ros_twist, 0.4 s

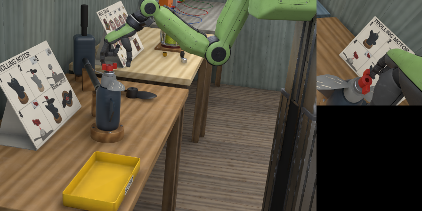R 536 -163 272, 0 0 -100, 100 -4 0, 46, tips 15 4 125, 15 88 125, 6 43 74, -10 40 66. Base. Camera 635 1413 726, -15 -92 -36, -99 14 7

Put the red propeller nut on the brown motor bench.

twist: {linear: {x: -0.008, y: 0.040, z: -0.001}, angular: {x: -0.01, y: 0.01, z: 0.15}}
gripper: {position: 0.047}
thumb: {thumb_x: 0.000, thumb_y: 0.000, thumb_z: 0.000}
index: {index_x: 0.000, index_y: 0.000, index_z: 0.000}
middle: {middle_x: 0.000, middle_y: 0.000, middle_z: 0.000}
ring: {ring_x: 0.000, ring_y: 0.000, ring_z: 0.000}
cmd_vel: {linear: {x: 0.000, y: 0.000}, angular: {z: 0.000}}
